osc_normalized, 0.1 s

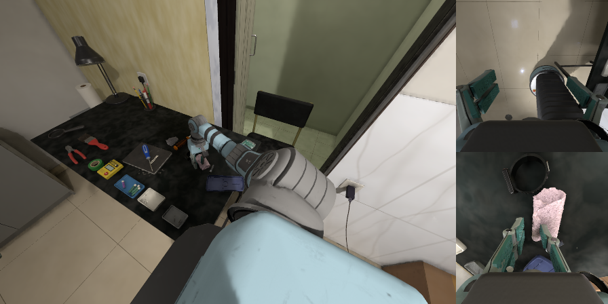R 430 -416 35, 7 12 -99, -49 -86 -14, 30. L 553 212 229, 0 0 -100, 0 -100 0, 120. Camera 59 -68 668, 33 -57 -75, -87 -50 0

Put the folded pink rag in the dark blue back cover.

[0.015, 0.024, 0.002, 0.000, 0.000, 0.000, 0.50, 0.000, 0.000, 0.000, 0.000, 0.000, 0.000, -1.00]
